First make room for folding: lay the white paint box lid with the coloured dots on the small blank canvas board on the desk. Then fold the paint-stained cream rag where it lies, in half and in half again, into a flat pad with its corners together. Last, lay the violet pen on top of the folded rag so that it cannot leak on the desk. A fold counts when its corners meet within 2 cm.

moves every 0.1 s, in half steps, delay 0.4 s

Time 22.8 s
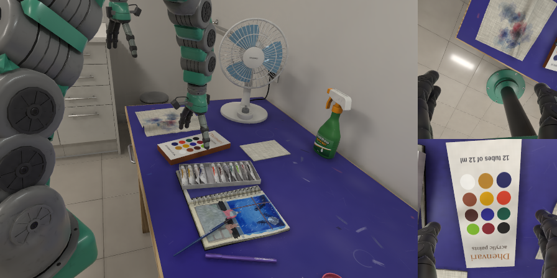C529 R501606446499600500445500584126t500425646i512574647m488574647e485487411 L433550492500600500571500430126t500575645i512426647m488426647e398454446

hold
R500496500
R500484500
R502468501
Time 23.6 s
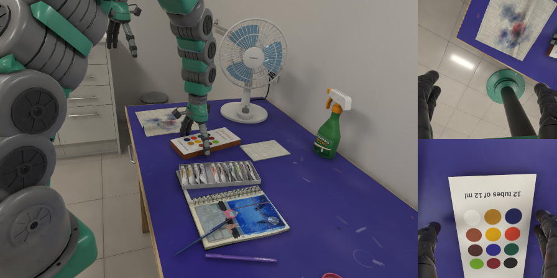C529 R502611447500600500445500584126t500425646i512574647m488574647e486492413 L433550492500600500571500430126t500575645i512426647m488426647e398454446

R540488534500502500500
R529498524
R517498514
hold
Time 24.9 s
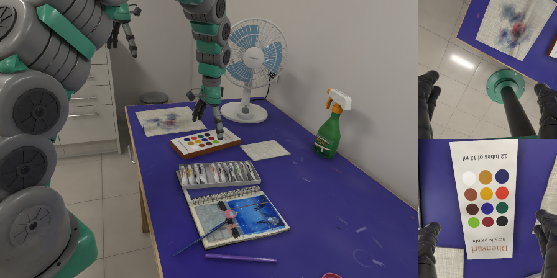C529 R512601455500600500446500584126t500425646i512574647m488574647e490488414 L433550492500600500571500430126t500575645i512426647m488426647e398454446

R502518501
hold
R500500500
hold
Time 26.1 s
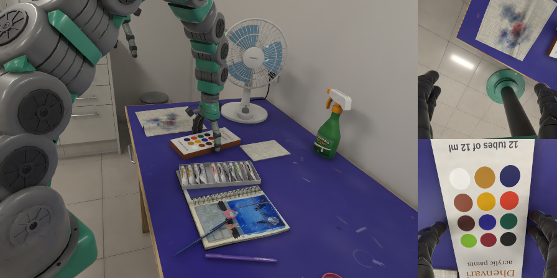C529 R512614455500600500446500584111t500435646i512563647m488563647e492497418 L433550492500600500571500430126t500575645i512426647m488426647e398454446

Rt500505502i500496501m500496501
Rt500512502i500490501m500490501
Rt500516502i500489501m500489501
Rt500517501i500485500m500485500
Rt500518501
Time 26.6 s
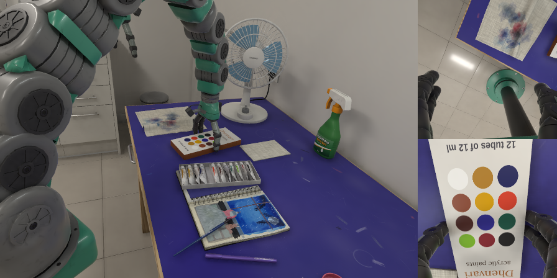C529 R512614455500600500446500584101t500438646i512556647m488556647e492497418 L433550492500600500571500430126t500575645i512426647m488426647e398454446

hold
Rt500518500
R500496500
R500482500
R500462500
R504444501
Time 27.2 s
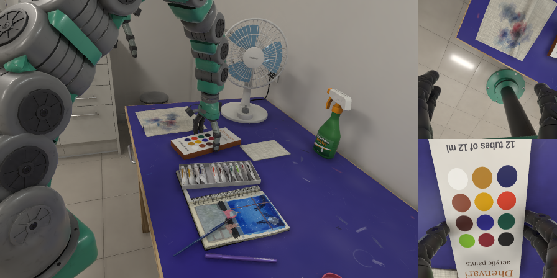C529 R512614455500600500446500584096t500441646i512554647m488554647e492497418 L433550492500600500571500430126t500575645i512426647m488426647e398454446

R512434501
R533442498498498499500
R555456496497496501500
R579478497499494502500
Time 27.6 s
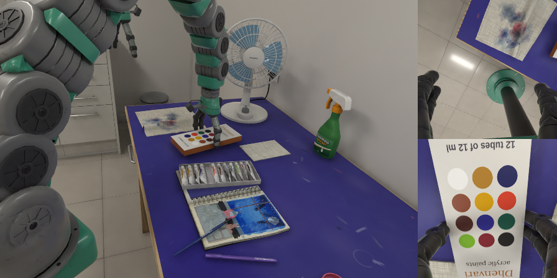C529 R512608455500600500446500584096t500441646i512554647m488554647e492494417 L433550492500600500571500430126t500575645i512426647m488426647e398454446

R596494496500492500500
R606504496501492498500
R609504495501492498500
R609506495501490498500
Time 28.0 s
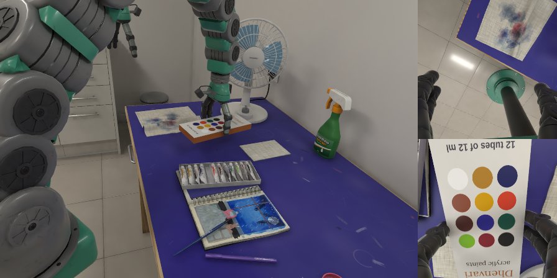C529 R521597455500600500445500583095t500441646i512554647m488554647e494487413 L433550492500600500571500430126t500575645i512426647m488426647e398454446

R609506495501490498500
R599512496499492497500
R583528497499494497500
R553544499
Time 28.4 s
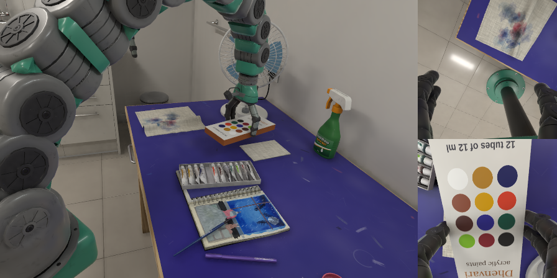C529 R543597454499600500440499580095t500441646i512554647m488554647e508493411 L433550492500600500571500430126t500575645i512426647m488426647e398454446

R524554499
R504550501501498498500
R502538501
R500528500
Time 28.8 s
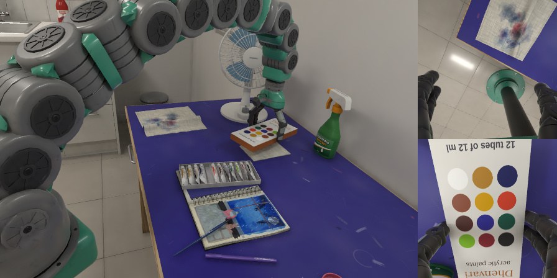C529 R562601453499600500436500577095t500441646i512554647m488554647e521504412 L433550492500600500571500430126t500575645i512426647m488426647e398454446

R498522499
R498514499
hold
hold
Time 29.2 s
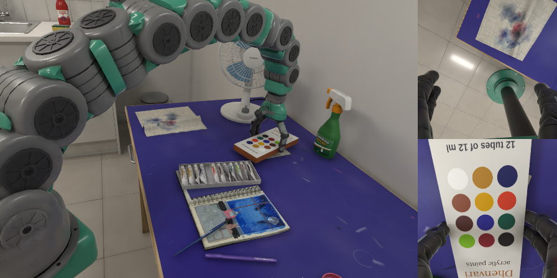C529 R564611453500600500435500576095t500441646i512554647m488554647e524511414 L433550492500600500571500430126t500575645i512426647m488426647e398454446

hold
Rt500509501i500493500m500493500
Rt500501500i500500501m500500501
Rt500499500i500501500m500501500
Rt500499500i500501500m500501500
Rt500498500i500501500m500501500
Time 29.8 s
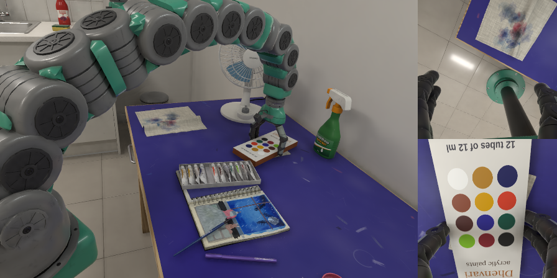C529 R564613452500600500435500576097t500440646i512555647m488555647e524513414 L433550492500600500571500430126t500575645i512426647m488426647e398454446

Rt500498500i500502500m500502500
Rt500493500i500509500m500509500
Rt500492500i500511500m500511500
Rt500494500
Rt500498500
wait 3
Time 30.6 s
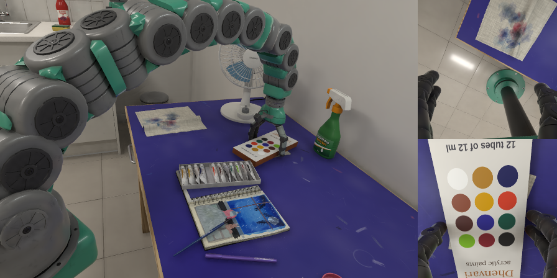C529 R564613453500600500435500576118t500431645i512566647m488566647e524513414 L433550492500600500571500430126t500575645i512426647m488426647e398454446

hold
R500488500t500504500i500498500m500498500 L503506502500506500500t500497500i500503500m500503500
R500476500t500509500i500492500m500492500 L507510507500512500500t500492500i500509500m500509500
R500462500t500512500i500489500m500489500 L511516509500518500500t500488500i500512500m500512500
R499452502t500510500i500489500m500489500 L514522512500524500500t500489500i500511500m500511500
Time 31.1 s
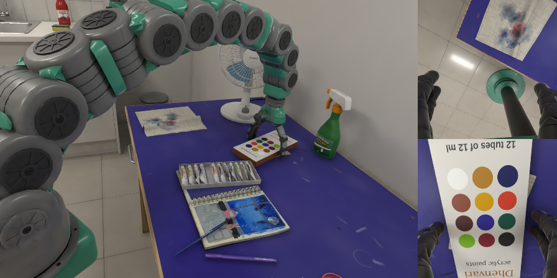C529 R564613453500600500435500576121t500430645i512568647m488568647e524513414 L433550492500600500571500430126t500575645i512426647m488426647e398454446

R494438501500504500500t500506500i500490500m500490500 L517528514500530500500t500492500i500511500m500511500
R488432504500508500500t500505500i500489500m500489500 L518530517500534500500t500494500i500511500m500511500
R472436510500518500500t500505500i500489500m500489500 L521532519501538498500t500495500i500511500m500511500
R454452515499530502500t500506500i500489500m500489500 L523536520501542498500t500494500i500511500m500511500
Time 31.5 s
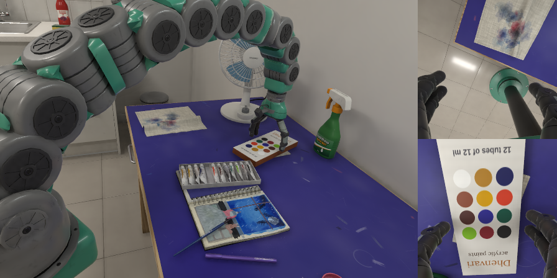C529 R564607453500600500435500576101t500441646i512559647m488559647e523510413 L435552494500600500564500423111t500565646i512437647m488437647e399455448

R439474520499540502500t500507500i500489500m500489500 L522538517500542500500t500493500i500511500m500511500
R434492524499544502500t500508500i500489500m500489500 L521538519500542500500t500492500i500511500m500511500
R431504524499546502500t500509500i500488500m500488500 L521538519501542498500t500491500i500512500m500512500
R430510523499548502500t500509500i500488500m500488500 L523538520501542498500t500491500i500512500m500512500
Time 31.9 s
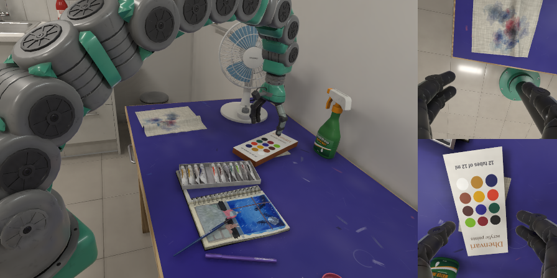C529 R559594454501600501443500582082t500447646i512546647m488546647e520500412 L440559498500600500542500409090t500557646i512450647m488450647e403460453

R428508522500548500500t500509500i500489500m500493500 L523536520503542499500t500491500i500512500m500512500
R428506522500546500500t500511500i500494500m500494500 L524536521503542499500t500492500i500511500m500511500
R430506523501546503500t500512500i500496500m500496500 L524536521501542498500t500490500i500506500m500506500
R430506526501546503500t500501499i500497499m500497499 L524536521501542498500t500488500i500504500m500504500
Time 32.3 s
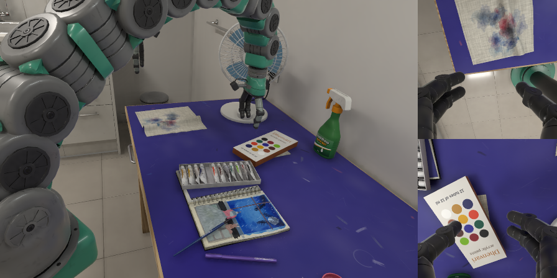C529 R543593459500600500477500597056t500458646i512531647m488531647e509494415 L445568502500600499508499400064t500546646i512465647m488465647e408468460

R430506523500546500500t500505498i500494498m500493498 L523536520501542498500t500488500
R429508520500548500500t500505500i500500499m500499500 L521538519500542500500t500497499i500504499m500504499
R428510522499548502500t500506499i500497499m500497499 L523538520502542501500t500490497i500509498m500509498
R429508525499546502500t500510498i500494499m500493499 L524536521503542499500t500497499i500501499m500501499
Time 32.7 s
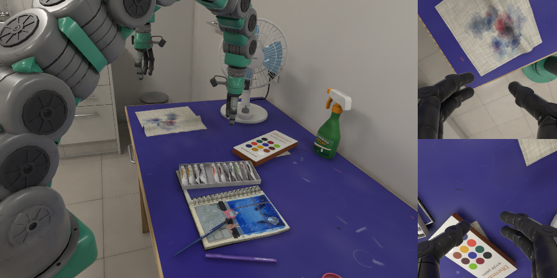C529 R528594465500600500511500599038t500469646i512525647m488526647e499492418 L450576507500600499476499403043t500534646i512474647m488474647e413475465

R431506524502546501500t500499501i500502501m500501501 L523536520501540498500t500498500i500497500m500497500
R430506523502548501500t500499501m500504501 L523538520501540498500t500501501i500495501m500495501
R428508522500546500500m500505501 L524538518501542498500
R429508520499546502500 L523536520501542498500
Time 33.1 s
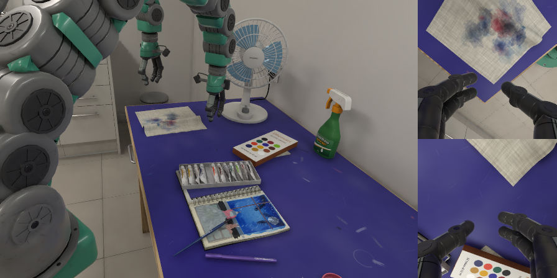C529 R515596469500600499540500591031t500474645i512522646m488522646e491491421 L454583510499600499451499413029t500526645i512480646m488480646e418481469

R434508521499546502500 L521534519503540499500
R436506520500542500500 L519532518503536499500
R443506517502536501500 L517526514501530498500
R452504514502530501500 L514522512500524500500
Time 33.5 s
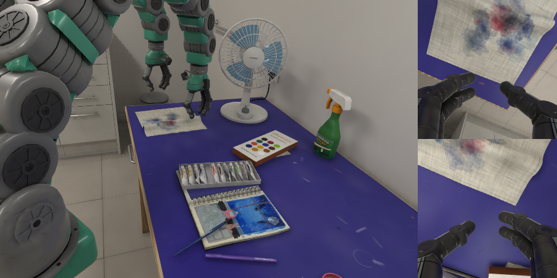C529 R500597474501600500569499572032t500475645i512524647m488524647e481491425 L459590514500600499427499432033t500526645i512476646m488476646e423489473

R466504511499524502500 L511516509500518500500
R476502508499516502500 L507512507501514498500
R488502504500508500500
L502502501
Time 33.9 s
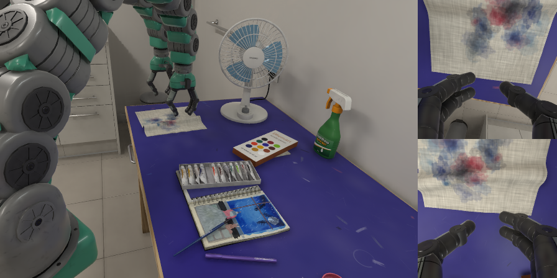C529 R486599478500600500588500547032t500475645i512524647m488524647e469491429 L464597518500600500411499454033t500526645i512476647m488476647e428497476

R500500500
hold
R498502499 L500504500
R501516498 L498516499
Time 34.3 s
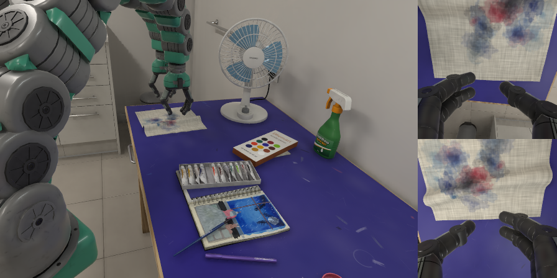C529 R483599479500600500592500540032t500475645i512524647m488524647e467492430 L465599519500600500408500460033t500526645i512476647m488476647e429499476

R501534498 L496532499500502500500
R501550498 L496548499
R501558498 L494558498
R501552498502502501500 L496552499
R501538498 L497540501
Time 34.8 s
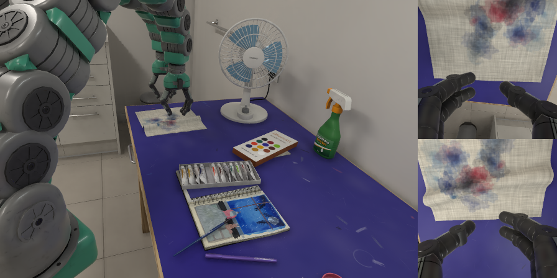C529 R483601479500600500592500540032t500475645i512524647m488524647e467494431 L465601519500600500408500460033t500526645i512476647m488476647e429501477

R502524501 L500528500
R501516503 L498518499
R499508502 L499510497
R500504500
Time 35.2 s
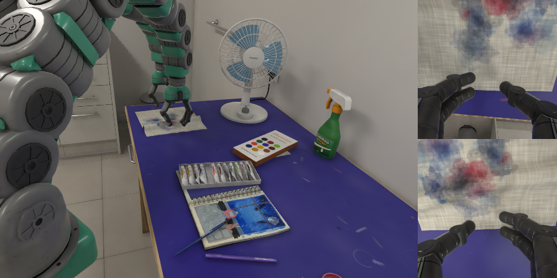C529 R483611478500600499592500540032t500475645i512524647m488524647e469500433 L464611519500600500408500460033t500526645i512476647m488476647e430506479

Ri500501500
hold
hold
Rm500501501
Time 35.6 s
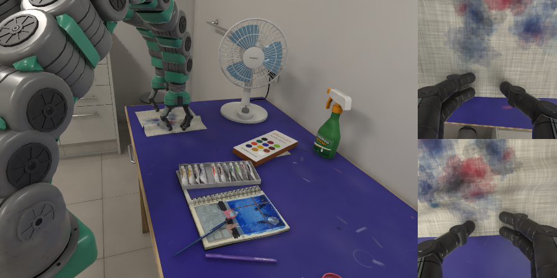C529 R483615478500600500592500539032t500475645i512524646m488524646e469502434 L464615519500600500408500460033t500526645i512476647m488476646e430509479

Rm500502501 L500504500
Ri500502501
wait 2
Rt500504500i500496500m500496500 Lt500496500i500505500m500505500
Ri500495500
Rt500504500m500496500 Lt500496500
Rt500504500i500495500m500496500 Lt500496500i500505500m500504500
Rt500504500i500496500m500496500 Lt500496500i500505500m500504500
Rt500504500i500496500 Lt500496500m500504500
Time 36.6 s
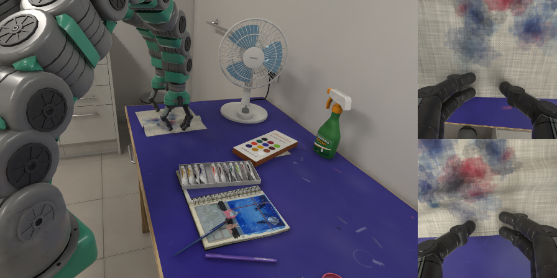C529 R483615478500600500592500539029t500476645i512523646m488523646e469502434 L464615519500600500408500460029t500524645i512478646m488478646e430509479

R498504499t500504500i500496500m500496500 Lt500496500i500505500m500504500
Rt500504501i500496501m500497501 Lt500496500i500505500m500504500
R499504502t500504501i500496501m500497501 Lt500496500m500504500
Rt500504500i500496500m500497500 Lt500496500i500505500m500504500
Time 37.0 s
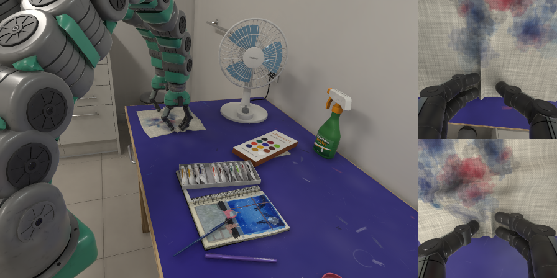C529 R483615478500600500592500539019t500481645i512517646m488518646e469502434 L464615519500600500408500460019t500519645i512483646m488482646e430509479

Rt500506500i500495500m500496500 L498506499t500496500i500504500m500504500
Rt500506500i500495500m500496500 Lt500496500i500504500m500504500
R500504500t500505500i500495500m500496501 L500504500i500504500m500504500
Rt500505500i500495500m500496500 Lt500497500i500504500m500504500
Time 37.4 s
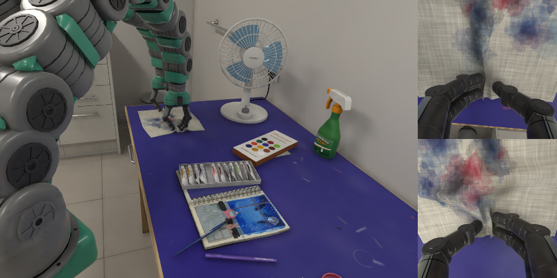C529 R483615479500600500592500539011t500486646i512513647m488514646e469502434 L464615519500600500408500460010t500515645i512488646m488487646e430509479

Rt500505500i500495500m500496500 Lt500497501i500504501m500504501
Rt500505500i500495500m500496500 Lt500497501i500504501m500504501
R500504500t500501499i500494499m500495500 Lt500496500i500505500m500504500
Ri500498499m500495500 L498506499t500495500i500505500m500506500
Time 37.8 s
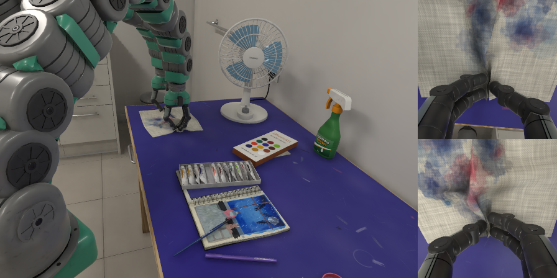C529 R483615479500600500592500539000t500492646i512508647m488510646e469502434 L464615519500600500408500460001t500510645i512493646m488492646e430509479

R500504500m500494500 Lt500498499i500502499m500503499
Rm500494499 Lt500493497i500506497m500506497
Rt500505498i500496499m500497499 L498506499t500488494i500510495m500510495
Rt500510496i500492497m500495497 Lt500485493i500512495m500512495
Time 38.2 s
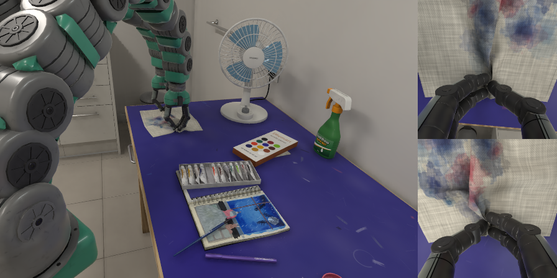C529 R483615479500600500592500539000t500492646i512505647m488506647e469502434 L464615519501600500408500460000t500508646i512496648m488495647e430509479

Rt500515493i500489495m500491495 Lm500512495
Rt500515493i500489495 Li500510495
hold
hold
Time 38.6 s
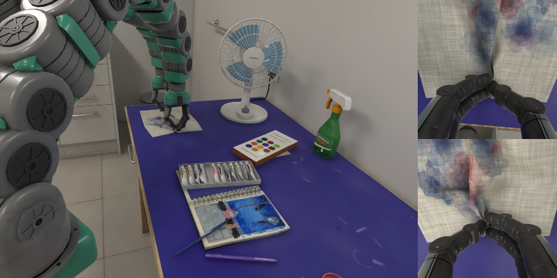C529 R483615479500600500592500539000t500491646i512505647m488504647e469502434 L464615519500600500408500460000t500507646i512498647m488496647e430509479

hold
R501488498 L499490502
R504470498 L498474503
R506454499 L499456504
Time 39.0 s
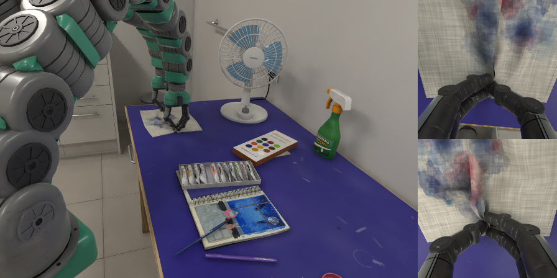C529 R483615479500600500592500539000t500492646i512504647m488504646e469502434 L464615519500600500408500460000t500507646i512499646m488496647e430509479

R507448500498498499500 L504448505
R511446502498498499500 L510444507
R515446503 L513444509
R518444505 L518440509499500502500
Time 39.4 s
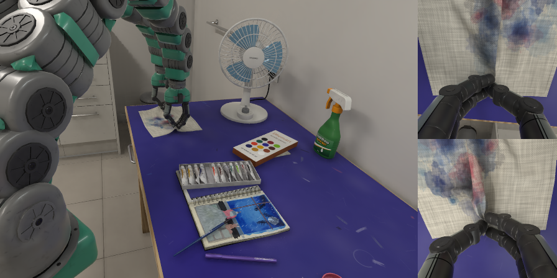C529 R483610478500600500592500539000t500492646i512504647m488504646e469498432 L463610519500600500408500460000t500504645i512502645m488495648e429506479

R519440508 L521436512
R521438509 L522438507
R521440512 L522440510
R519452508 L517452507
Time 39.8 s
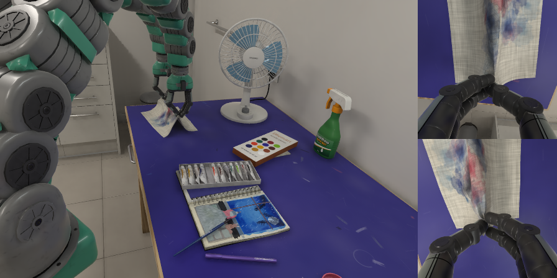C529 R486599479500600500592499540000t500492646i512504647m488504646e469493430 L465600521500600500408500460000t500503644i512502645m488499646e429501478

R514466504 L513464506t500501500i500496501m500498500
R508480503 L506482502
Lt500499499i500498500m500500499
Lt500495498i500501499m500504498
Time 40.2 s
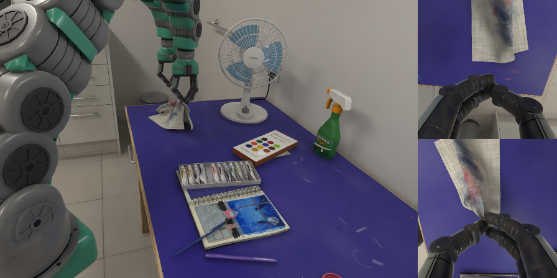C529 R490586481500600500592500540000t500492646i512504647m488504646e471487428 L470587523500600500408500460000t500503644i512502645m488499646e432497477

Lt500499499i500499500m500501499
Lt500501500i500498501
R498502499 L498504499t500501500i500498501
R491514496 L491516496
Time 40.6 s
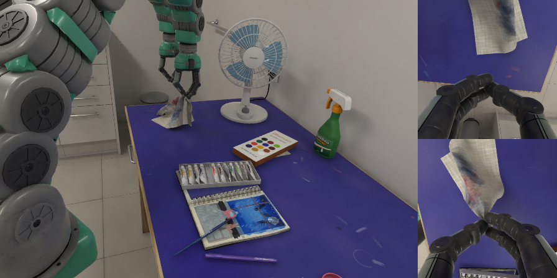C529 R491583481500600500592500540000t500492646i512504647m488504646e472485428 L471583523500600499408500460000t500504644i512499645m488497646e433497476

R481528492 L481528492
R472540488 L472540488
R467548485 L467546485i500498501
R463550483 L465548484i500497501
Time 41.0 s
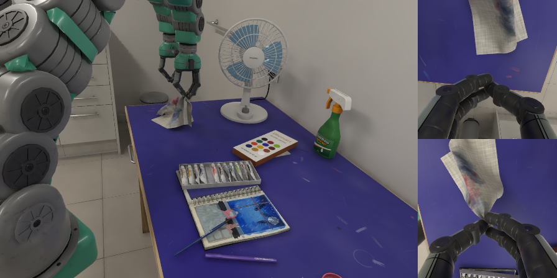C529 R491583481500600500592500540000t500492646i512504647m488504646e472485428 L471584523500600500408500460000t500504644i512499645m488497646e433497476

R461546484 L463548483t500501500
R461546484 L459548482
R460546481 L459544482
R459544482 L458544480t500501500i500497501
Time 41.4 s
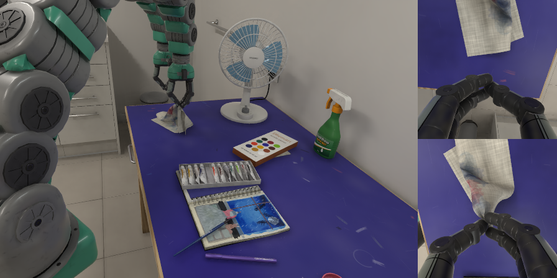C529 R485592478500600500592500540000t500492646i512504647m488504646e469488428 L465593520500600500408500460000t500504644i512499645m488497646e429496476

R457544481 L461542484
R461540484 L461540484t500502500
R464534486 L464534486i500496501
R469530485 L467530485
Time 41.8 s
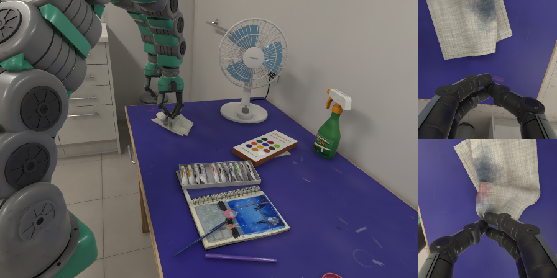C529 R476602475500600500592500540000t500492646i512504647m488504646e463491429 L456603517500600500408500460000t500504644i512498645m488497646e424497477

R476524489 L478522490
R486512496 L487512494t500501500
hold
hold
